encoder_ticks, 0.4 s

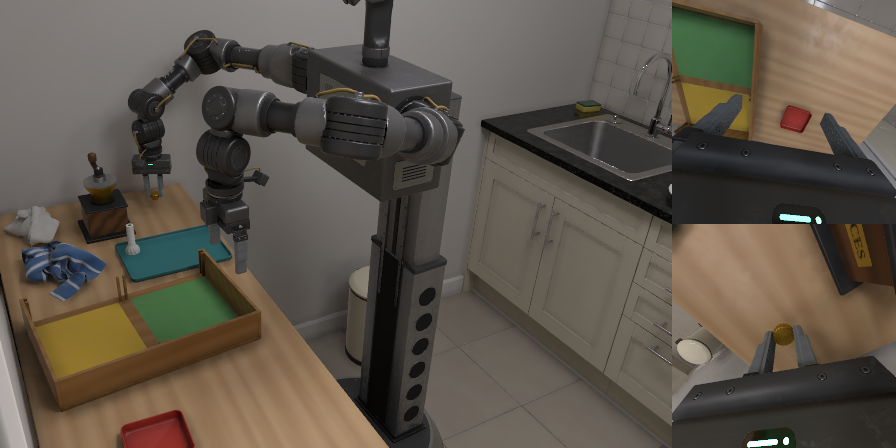R joints 90 69 -123 85 -57 3 -138, 427 -587 62, -1 0 -100, 91 -42 0, 26. L joints 114 29 -105 98 -84 20 157, 539 233 326, 0 0 -100, 0 100 0, 110. Torso joints 886. Base. Camera 969 1256 1010, -48 -73 -49, -85 53 5
3070,2832,648,3015,1398,2078,476,26,3340,2383,848,3164,1095,2271,3834,110,886,0,0,2048

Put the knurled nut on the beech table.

2994,2804,646,2968,1474,2086,477,0,3339,2384,848,3163,1096,2272,3833,110,886,0,0,2048
